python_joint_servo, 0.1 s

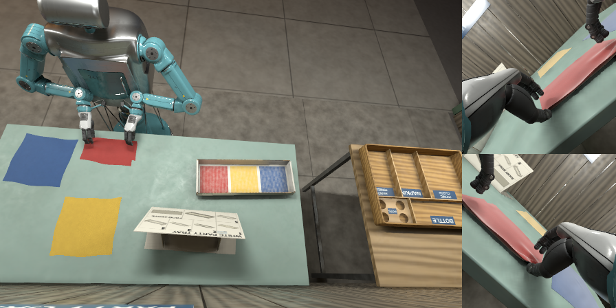R joints 10 37 -72 133 -48 -76 74, 335 -95 831, 46 5 -89, 88 10 46, 35, tips 15 22 124, 21 72 125, 4 72 125. L joints 35 41 -98 135 -41 -92 90, 334 104 836, 45 -5 -89, -89 9 -45, 36, tips 15 -21 125, 21 -72 125, 4 -72 125. Torso joints 305. Base. Camera 964 476 2076, -42 11 -90, 0 99 13
right.servo_j([0.168, 0.644, -1.249, 2.318, -0.833, -1.331, 1.294])
right.gripper.move(0.035)
right.move_thumb(0.015, 0.022, 0.124)
right.move_index(0.021, 0.072, 0.125)
right.move_middle(0.004, 0.072, 0.125)
left.servo_j([0.618, 0.709, -1.714, 2.350, -0.723, -1.600, 1.565])
left.gripper.move(0.036)
left.move_thumb(0.015, -0.021, 0.125)
left.move_index(0.021, -0.072, 0.125)
left.move_middle(0.004, -0.072, 0.125)
torso.move(0.305)
base.move(0.000, 0.000, 0.000)

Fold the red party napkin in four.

right.servo_j([0.160, 0.642, -1.239, 2.316, -0.832, -1.324, 1.290])
right.move_thumb(0.015, 0.021, 0.124)
right.move_index(0.021, 0.071, 0.126)
left.servo_j([0.607, 0.710, -1.704, 2.348, -0.725, -1.594, 1.560])
left.move_index(0.021, -0.072, 0.126)
torso.move(0.306)
